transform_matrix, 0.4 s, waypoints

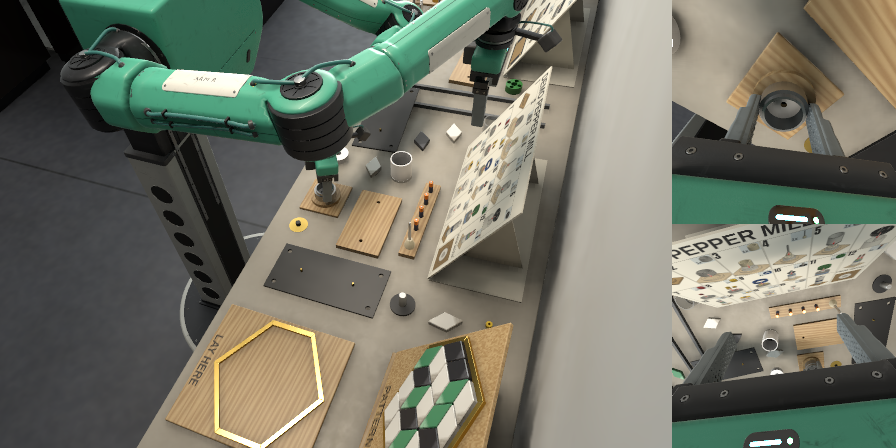R 657 43 330, 0 0 -100, 0 -100 0, 110. L 323 -3 38, -8 -5 -100, 50 -86 0, 50. Base. Camera 764 -790 975, -31 57 -77, 92 37 -10
right matrix: 1.000 -0.001 -0.001 0.657 -0.001 -1.000 -0.001 0.043 -0.001 0.001 -1.000 0.330; gripper: 0.110
left matrix: 0.861 0.503 -0.077 0.323 0.501 -0.864 -0.048 -0.003 -0.090 0.003 -0.996 0.038; gripper: 0.050
base: 0.000 0.000 0.000

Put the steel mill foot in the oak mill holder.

right matrix: 1.000 -0.001 -0.002 0.657 -0.001 -1.000 -0.002 0.044 -0.002 0.002 -1.000 0.330
left matrix: 0.861 0.504 -0.075 0.323 0.501 -0.864 -0.047 -0.003 -0.088 0.002 -0.996 0.032; gripper: 0.041
